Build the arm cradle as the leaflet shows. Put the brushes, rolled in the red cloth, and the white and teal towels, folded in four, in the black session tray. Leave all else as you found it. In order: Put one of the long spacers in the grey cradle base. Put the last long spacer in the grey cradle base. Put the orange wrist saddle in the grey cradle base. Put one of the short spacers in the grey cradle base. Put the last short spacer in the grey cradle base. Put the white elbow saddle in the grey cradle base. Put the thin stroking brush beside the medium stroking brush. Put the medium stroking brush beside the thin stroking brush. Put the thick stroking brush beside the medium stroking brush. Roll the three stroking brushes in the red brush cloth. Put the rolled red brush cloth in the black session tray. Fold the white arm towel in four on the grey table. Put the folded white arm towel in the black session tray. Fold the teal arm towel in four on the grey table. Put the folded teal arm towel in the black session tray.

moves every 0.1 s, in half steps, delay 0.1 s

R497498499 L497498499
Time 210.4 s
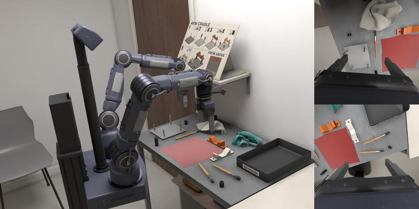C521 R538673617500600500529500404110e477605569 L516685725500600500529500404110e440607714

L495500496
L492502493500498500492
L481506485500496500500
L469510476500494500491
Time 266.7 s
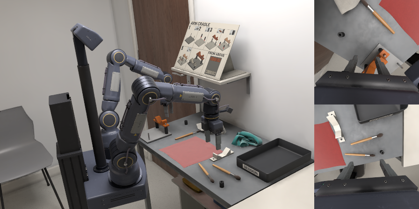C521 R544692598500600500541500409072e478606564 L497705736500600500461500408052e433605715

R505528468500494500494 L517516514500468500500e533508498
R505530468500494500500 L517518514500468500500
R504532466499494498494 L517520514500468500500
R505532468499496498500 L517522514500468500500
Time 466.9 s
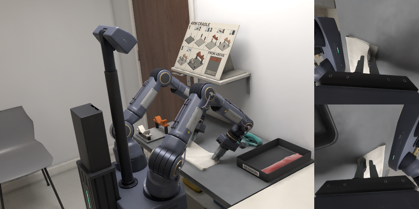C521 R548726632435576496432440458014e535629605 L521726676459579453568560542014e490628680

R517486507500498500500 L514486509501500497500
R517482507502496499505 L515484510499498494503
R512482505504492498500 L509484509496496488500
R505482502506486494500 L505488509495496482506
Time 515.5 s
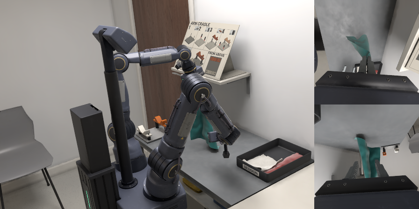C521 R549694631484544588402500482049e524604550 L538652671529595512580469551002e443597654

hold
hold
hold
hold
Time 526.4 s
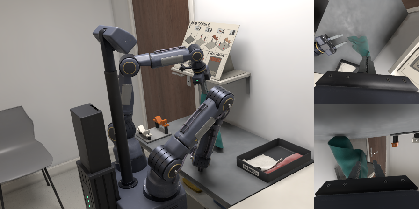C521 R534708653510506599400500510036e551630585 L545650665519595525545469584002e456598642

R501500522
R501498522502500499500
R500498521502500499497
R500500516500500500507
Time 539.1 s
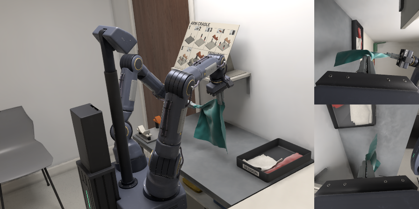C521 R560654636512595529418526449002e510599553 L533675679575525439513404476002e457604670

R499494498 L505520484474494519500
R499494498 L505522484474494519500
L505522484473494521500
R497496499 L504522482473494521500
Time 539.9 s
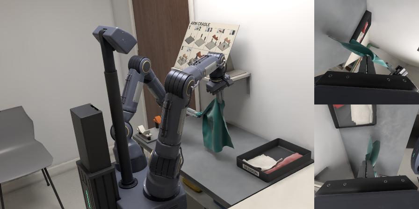C521 R559653636511595530418526449002e510599553 L536684672574521436542411519002e467608672

L509516479473496521500e528510496
R499496498 L509516479473496521500
R496494497 L513516477473496521500
R496492497 L513516477473496521500
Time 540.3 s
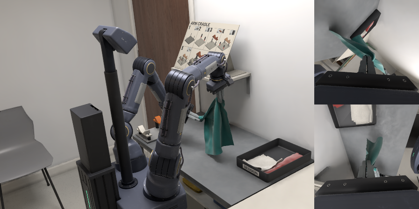C521 R559652636511595530418526449002e510599553 L538688667572520434555426538002e472610672

R499492498 L512514475473494521500
L510512476475494520500
R499496498 L510512476474496523500
R499494498503498501500 L510512476474498523500
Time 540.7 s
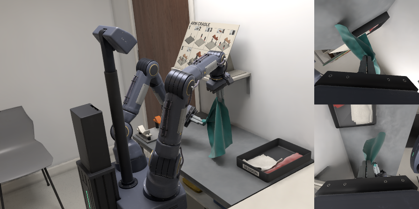C521 R560651636511595530418526449002e510599553 L541692662571518432564445553002e476613672

R499494498 L513510477473496521500e523510492
R499494498 L512508475474496523500
R497494499 L511508474476496522500
L509508475475496520500
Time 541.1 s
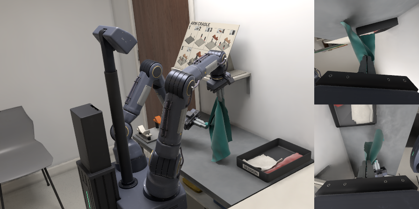C521 R560650636511595531418526448002e510599553 L544694657570516431570469564002e480614670

R497494499 L508510477476498520500
L507508480480498518500
R497496499 L504506482483498516500
R497496499 L504504482487498514500
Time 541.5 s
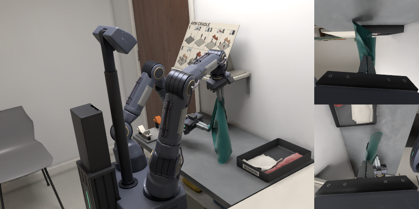C521 R560650636511595531418526448002e510599553 L546696652569514429572489569002e482616670

R497494499 L504502486490498510500
R499494498 L504500491490500507500
L502500495494500506500
L500500496497500504514
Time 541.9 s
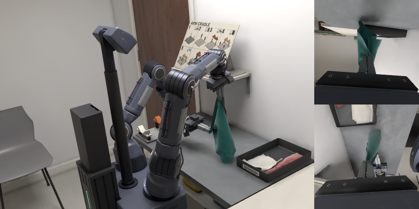C521 R560649636511595531418526448002e510599553 L547696650569514429572499569002e483617670

R497496499 L498500496498500501511
hold
R497498499
hold
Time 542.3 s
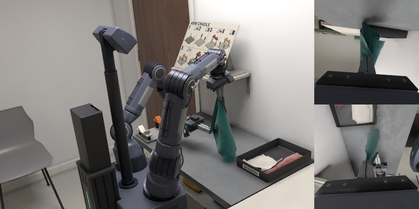C521 R560649636511595531418526448002e510599553 L547696650569513429572500569002e484617670

hold
hold
hold
hold
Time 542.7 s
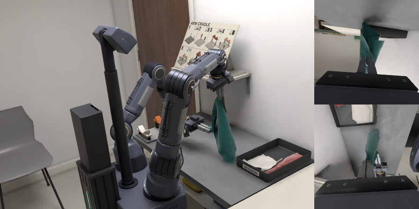C521 R560649636511595531418526448002e510599553 L547696650569514429572500570013e484617670

hold
L499498498500500500515
hold
hold
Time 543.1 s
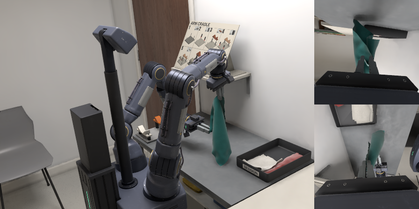C521 R560649636510595531418526448002e510599553 L547696650569514429572500570013e484617670

hold
hold
hold
L498498501500500500512
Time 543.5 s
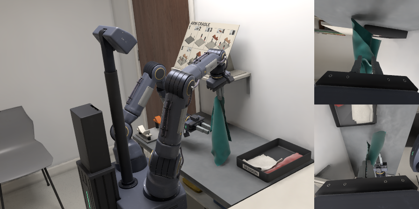C521 R560649636510595531418526448002e510599553 L547696650569514429572500570028e484617670

hold
hold
L497500499
L496500500
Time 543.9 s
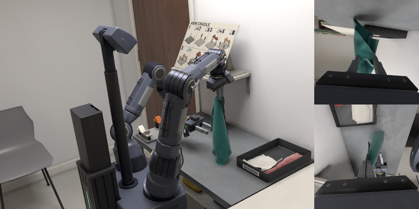C521 R560649636510595531418526448002e510599553 L547696650569514429572500570040e484617670

L493498504
L490496507500500500505
L488496511e497498499
L485496515500500500503e498498501
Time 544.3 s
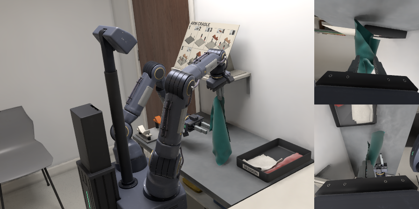C521 R560649636510595531418526448002e510599553 L546696652569514429572500570040e483617670

L483496516
L483494516500500500504
L483494514
L481492515
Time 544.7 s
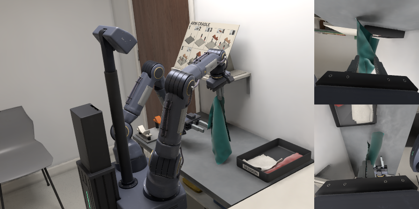C521 R560649636510595531418526448002e510599553 L543695655569514429572500570043e482616671

L481492515
L483494514
L486496512
L491494509
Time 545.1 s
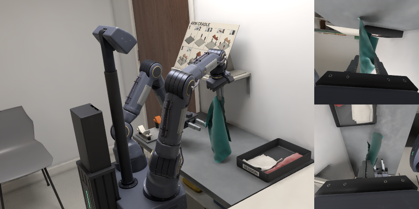C521 R560649636510595531418526448002e510599553 L539694659569514429572500570045e479615673

L494494506500500500504
L496496502
hold
hold
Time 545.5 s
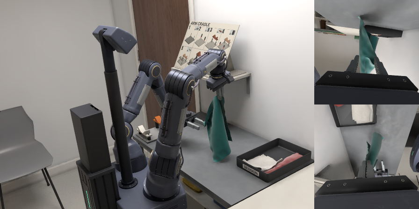C521 R560649636510595531418526448002e510599553 L538693660569514429572500570045e478615674

L497498499502500499504
L497498499502500499504
L499498498500500500497
hold
hold
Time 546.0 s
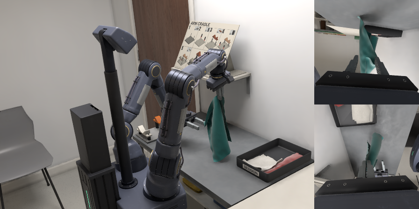C521 R560649636510595531418526448002e510599553 L538693660569514429572500570049e478614674

hold
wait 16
L498500501
L496500502
L494504501500498500500
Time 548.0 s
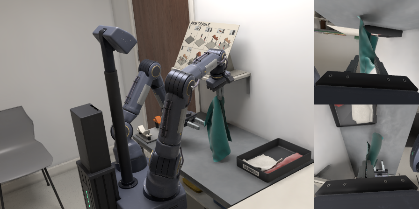C521 R560649636510595531418526448002e510599553 L538693660569514429572500570046e478615674

L491506500499496498500
L491508500
L489510501499498498500
L489510501499496498500
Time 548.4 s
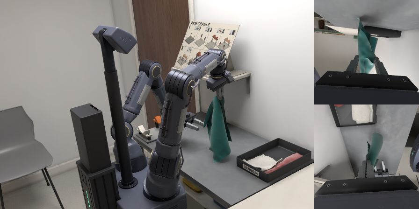C521 R560649636510595531418526448002e510599553 L536695660570513430570500571046e478616675

L489510501500494500500
L490510499500494500500
L490510494499494498500
L491508491499492498500
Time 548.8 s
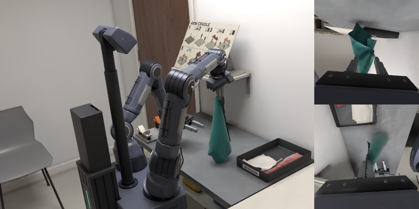C521 R560649636510595531418526448002e510599553 L534698660573512433567500574046e479617677

L492506489499492498500
L493506488499492498500e509502495
L493506488500490500500
L494504489500492500500
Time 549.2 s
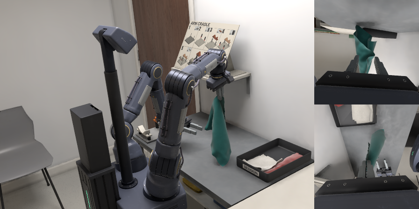C521 R560649636510595531418526448002e510599553 L533699658578511438562500578046e480617676

L496502493499494498500
L498502496
L498500496500498500500
L498500496500498500500
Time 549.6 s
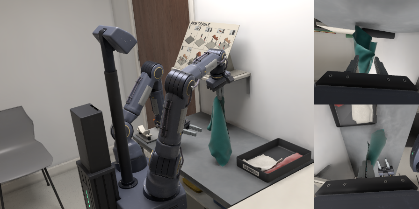C521 R560649636510595531418526448002e510599553 L533700657580511441559500581046e480617676

hold
hold
hold
hold
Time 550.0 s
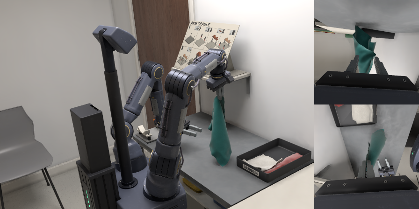C521 R560649636510595531418526448002e510599553 L533700657581511442558500581046e480618676

hold
hold
hold
hold
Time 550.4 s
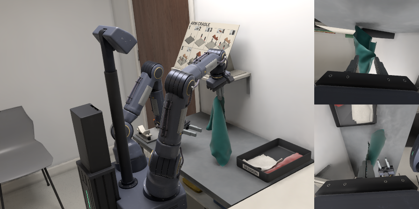C521 R560649636510595531418526448002e510599553 L532700657581511442559500581046e480618676

hold
hold
hold
hold
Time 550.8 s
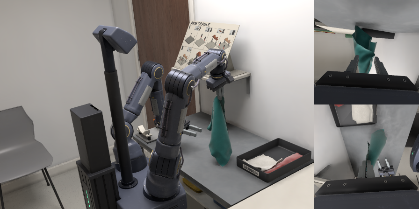C521 R560649636510595531418526448002e510599553 L532700657581511442559500581046e480618676

hold
hold
hold
hold
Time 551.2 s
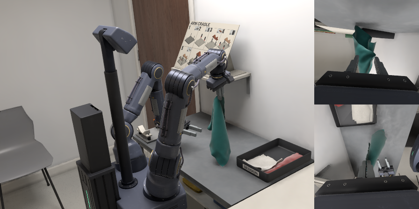C521 R560649636510595531418526448002e510599553 L532700657581511442559500581046e480618676

hold
hold
hold
hold
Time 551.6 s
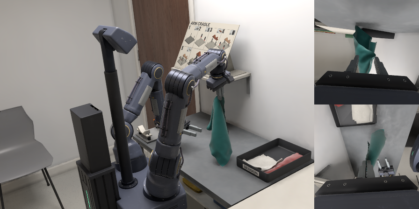C521 R560649636510595531418526448002e510599553 L532700657581511442559500581046e480618676

hold
hold
hold
hold
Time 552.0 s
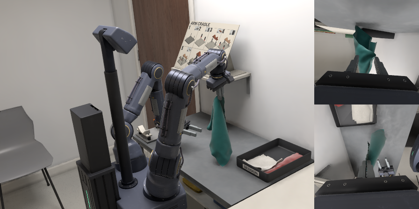C521 R560649636510595531418526448002e510599553 L532700657581511442559500581046e480618676

hold
hold
hold
hold
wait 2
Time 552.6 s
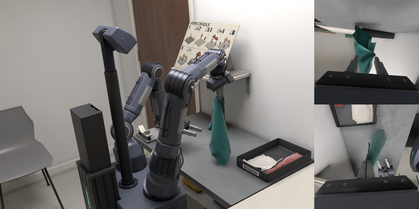C521 R560649636510595531418526448002e510599553 L532700657581511442559500581046e480618676

hold
hold
hold
hold
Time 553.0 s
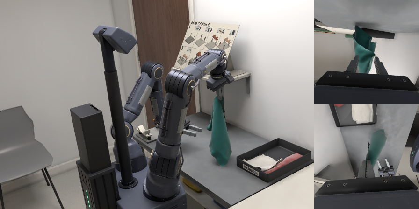C521 R560649636510595531418526448002e510599553 L532700657581511442559500581046e480618676

hold
L499498498
L500496500501500502500
L502492499
L504490500502500504503
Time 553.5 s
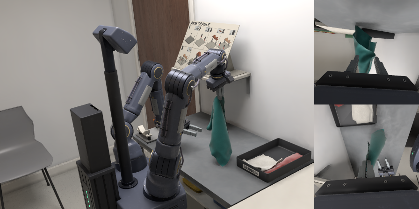C521 R560649636510595531418526448002e510599553 L533700657581511442559500581046e479616675

L508490498505500504500
L510486497505500504496
L511484499503500505500
L512484498504500507491
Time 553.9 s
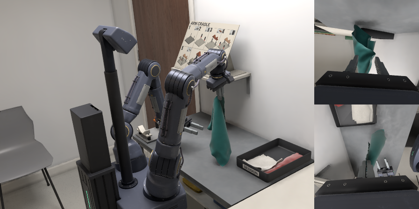C521 R560649636510595531418526448002e510599553 L535697657580516442559500581048e476613672

L513482500506500506500
L511484499506500506500
L511484499506500506500
L512484498506500506496
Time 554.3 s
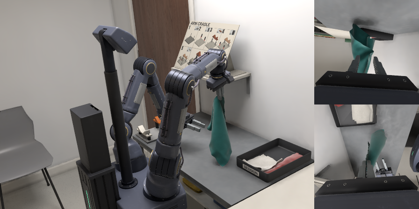C521 R560649636510595531418526448002e510599553 L538694657579522443559500581040e471608668

L512484498504500507500
L512484498503500505500
L512486498505500504500
L512488496505500504496
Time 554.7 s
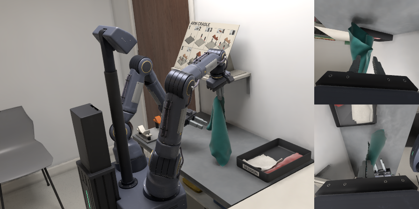C521 R560649636510595531418526448002e510599553 L541691656578528443559500581036e467606665

L513490495505498504500
L514496492
L513500491501500502500
L512502489501500502497
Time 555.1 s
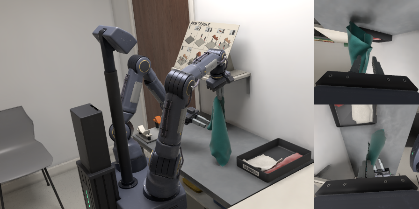C521 R560649636510595531418526448002e510599553 L545690655577531444558500581032e467605663

L514504488500500500507
L515506490e522506490
L517506489
L516504487
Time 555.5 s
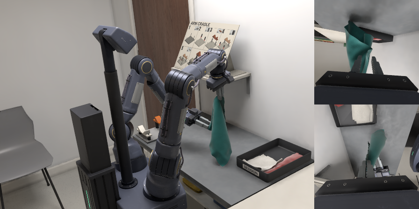C521 R560649636511595531418526448002e510599553 L548691653577531444559500581029e470606662

L511504492
L508504493500500500503
L504500495
L503498496500500500495
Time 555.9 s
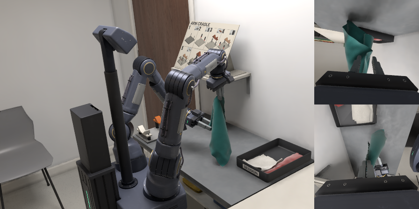C521 R560649636510595531418526448002e510599553 L551692651577531444559500581032e472607661

hold
hold
L497500499
hold
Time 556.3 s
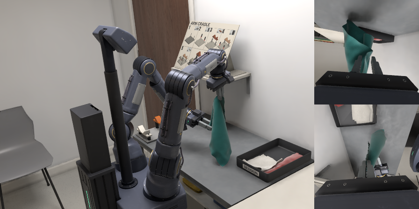C521 R560649636510595531418526448002e510599553 L551692651577531444559500581027e472607661

hold
hold
L497498499500500500491
hold
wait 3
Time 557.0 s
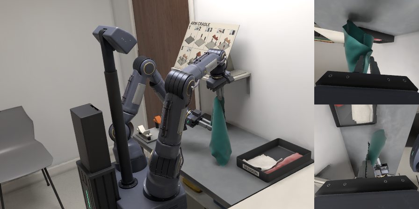C521 R560649636510595531418526448002e510599553 L551692651577531444559500581018e472607661

hold
L500498500500500500492
hold
hold
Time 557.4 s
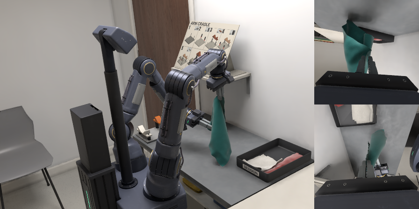C521 R560649636510595531418526448002e510599553 L551692651577531444559500581009e472607661

hold
hold
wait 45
L497500499502500499495
L497500499502500499495
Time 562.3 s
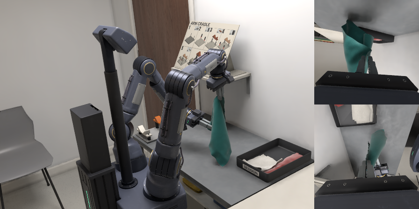C521 R560649636510595531418526448002e510599553 L551692651577531444559500581009e472607661

L499498498500500500495
hold
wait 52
L497498499
L496498500
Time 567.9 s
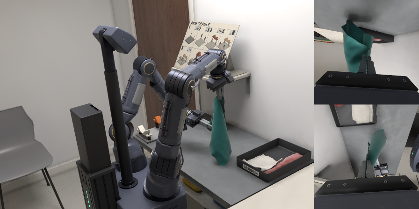C521 R560649636510595531418526448002e510599553 L551692651577531444559500581002e472607661

L493498504503500501500
L492498507504500503500
R499500498 L492496507504502503500
L490496507506502503500
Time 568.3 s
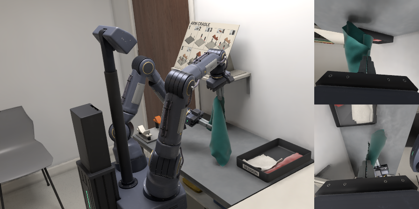C521 R560649636510595531418526448002e510599553 L550692652576533445559499581002e471606661

R497502499 L488496511509502504500
L486496512509502504500
R497500499 L486494512507502505500
R499500498 L486494512509502504500
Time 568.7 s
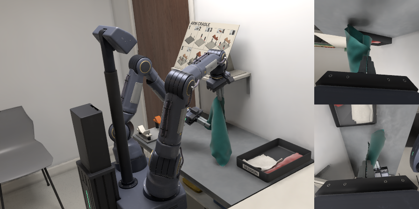C521 R560649636510595531418526448002e510599553 L547691655574539446560496580002e466604661

R499502498503500501500 L483492516512504505500
R498502496 L482490517511504508500
R499502498 L483488518513502507500
L484488520513502507500
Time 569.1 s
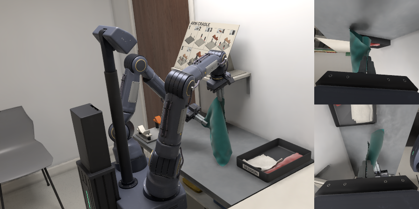C521 R560650636510594532418526449002e510599552 L544689659571548448562492578002e460602660

R497502499 L481484519514504509500
R499504498 L481482519515504508500e470490487
L483482518515504508500
R499502498 L484484520516504509500
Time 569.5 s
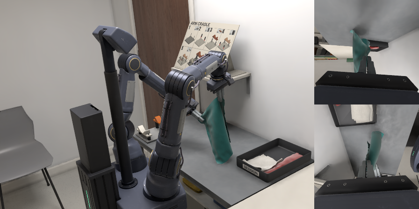C521 R560651636510594532418526449002e510599552 L540686664567557452565487575002e454600658

R497504499 L483482518516504509500
R497504499 L482478517516504509500
R497504499 L482476517516504509500
L484478517516504509500
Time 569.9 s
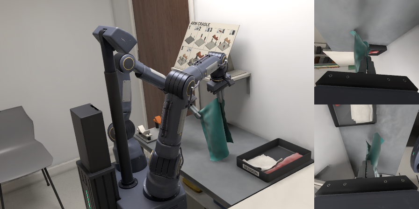C521 R560652636510594532418526449002e510599552 L536682668561567458568483571002e447598656

R497504499501498502500 L487478518516504509500
R497504499 L489476517516504509500
R497504499 L489474517516504509500
R497502499502500499500 L489472517516504509500
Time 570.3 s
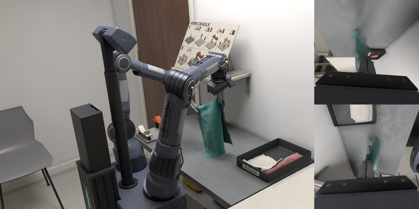C521 R560653636509594532418525448002e510599552 L534676672554577465572479567002e443597654

R499502498 L492472515516504509500
R499502498 L494472514516504509500
R499504498 L494472514516504509500
L491472514514504509500
